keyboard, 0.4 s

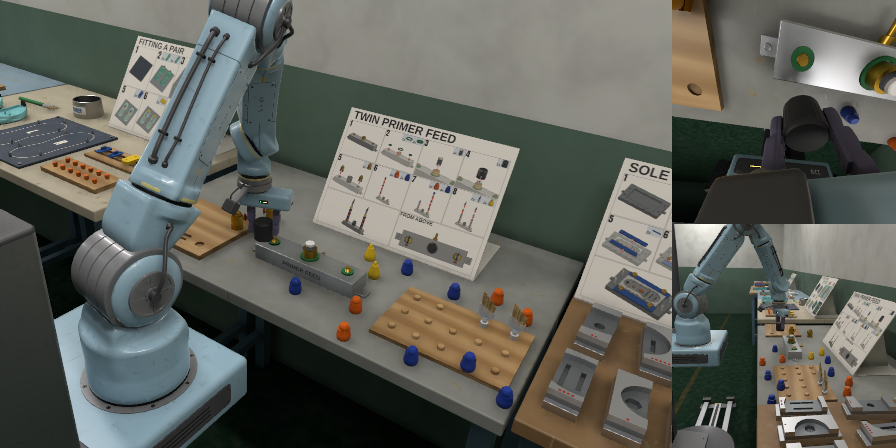R -130 566 1025, 0 100 0, 99 0 -17, 39. Base. Camera 662, 3 47 88, 100 -7 0

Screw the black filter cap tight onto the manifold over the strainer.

> d13 r13 s3 q17 x10
